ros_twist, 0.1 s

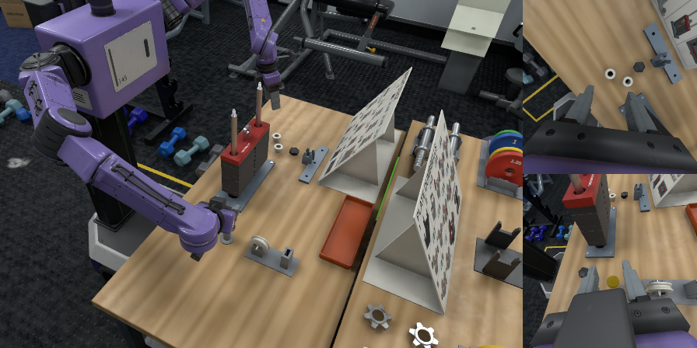R 581 -238 871, -15 81 -57, 98 18 0, 42. L 498 215 914, 15 13 -98, 69 -72 1, 53. Base. Camera 921 -806 1631, -29 66 -69, 90 44 5

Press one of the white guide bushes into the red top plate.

right_twist: {linear: {x: 0.000, y: 0.000, z: 0.000}, angular: {x: 0.00, y: 0.00, z: 0.00}}
right_gripper: {position: 0.042}
left_twist: {linear: {x: 0.009, y: 0.014, z: -0.056}, angular: {x: 0.16, y: -0.32, z: -0.32}}
left_gripper: {position: 0.051}
cmd_vel: {linear: {x: 0.000, y: 0.000}, angular: {z: 0.00}}
